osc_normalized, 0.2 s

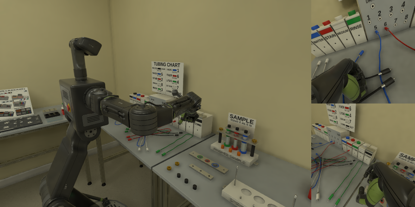R 424 -379 1070, -11 43 -90, 97 26 0, 17, tips 17 25 106, 17 69 108, 7 44 74, -10 41 66, -21 39 60. L 486 356 846, 6 -30 -95, -98 -21 0, 0, tips 18 -38 106, 19 -51 108, 7 -43 69, -10 -40 61, -21 -40 55. Base. Camera -242 -976 1445, 60 75 -28, 78 -63 -1

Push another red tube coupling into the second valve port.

[0.000, 0.000, 0.000, 0.000, 0.000, 0.000, 0.65, 0.000, 0.000, 0.000, 0.000, 0.000, 0.000, 0.000, 0.000, 0.000, 0.000, 0.000, 0.000, 0.000, 0.000, 0.000, 0.000, 0.000, 0.000, 0.000, 0.000, 0.000, 1.00, -0.006, 0.028, 0.019, -0.008, -0.026, 0.018, 0.001, -0.001, -0.018, 0.000, 0.000, -0.011, -0.002, -0.001, -0.010, 0.000, 0.000, 0.000]
